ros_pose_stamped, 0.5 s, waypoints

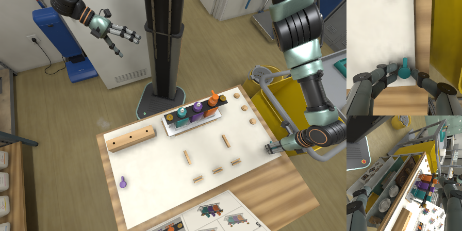R 188 -75 196, -3 76 -65, 1 65 76, 126, tips 0 -75 146, 12 74 147, -12 74 147. L 399 640 33, 0 0 -100, -49 87 0, 26, tips 0 22 146, 12 -22 147, -12 -21 147. Base. Camera 641 208 692, -38 -5 -92, -24 97 5
right_pose: {position: {x: 0.1883, y: -0.0755, z: 0.1957}, orientation: {x: 0.002, y: -0.909, z: -0.416, w: 0.017}}
right_gripper: {position: 0.1261}
right_thumb: {thumb_x: 0.0000, thumb_y: -0.0749, thumb_z: 0.1456}
right_index: {index_x: 0.0115, index_y: 0.0737, index_z: 0.1467}
right_middle: {middle_x: -0.0115, middle_y: 0.0737, middle_z: 0.1467}
left_pose: {position: {x: 0.3988, y: 0.6397, z: 0.0334}, orientation: {x: -0.254, y: 0.967, z: -0.002, w: 0.001}}
left_gripper: {position: 0.0261}
left_thumb: {thumb_x: 0.0000, thumb_y: 0.0217, thumb_z: 0.1457}
left_index: {index_x: 0.0115, index_y: -0.0216, index_z: 0.1467}
left_middle: {middle_x: -0.0115, middle_y: -0.0213, middle_z: 0.1465}
base: {forward: 0.0000, left: 0.0000, turn_left: 0.000}

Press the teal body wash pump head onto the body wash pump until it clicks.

right_pose: {position: {x: 0.1883, y: -0.0753, z: 0.1957}, orientation: {x: 0.003, y: -0.909, z: -0.416, w: 0.017}}
right_index: {index_x: 0.0115, index_y: 0.0736, index_z: 0.1468}
right_middle: {middle_x: -0.0115, middle_y: 0.0736, middle_z: 0.1468}
left_pose: {position: {x: 0.3987, y: 0.6397, z: 0.0335}, orientation: {x: -0.254, y: 0.967, z: -0.002, w: 0.001}}
left_gripper: {position: 0.0033}
left_thumb: {thumb_x: 0.0000, thumb_y: 0.0124, thumb_z: 0.1443}
left_index: {index_x: 0.0115, index_y: -0.0145, index_z: 0.1461}
left_middle: {middle_x: -0.0115, middle_y: -0.0146, middle_z: 0.1458}
base: {forward: 0.0000, left: 0.0001, turn_left: 0.000}
